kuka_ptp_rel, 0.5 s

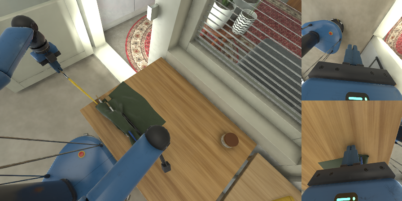R joints -8 -4 90 2 -85 -81, 400 -160 18, 0 3 -100, -100 0 0, 2. L joints 47 -7 95 7 -92 -126, 293 409 33, 3 -14 -99, 98 20 0, 4. Torso joints 785. Base. Camera 293 -200 679, 35 27 -90, 76 -65 9

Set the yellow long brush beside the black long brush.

R: GRIP(0.2)
L: PTP_REL {A1 1.71, A2 1.06, A3 -1.03, A4 -0.14, A5 -0.22, A6 -1.70}
L: GRIP(0.2)
